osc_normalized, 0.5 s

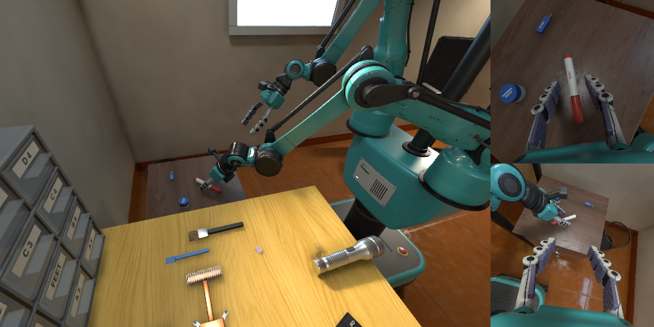R 509 -290 792, 63 7 -77, 11 -99 0, 68. L 698 -225 584, 36 -43 -83, -76 -65 0, 52. Camera 768 431 1228, -25 -73 -64, -96 29 4

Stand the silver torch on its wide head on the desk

[0.000, 0.000, 0.000, 0.000, 0.000, 0.000, -0.17, -0.073, 0.087, 0.291, 0.000, 0.000, 0.000, 0.11]
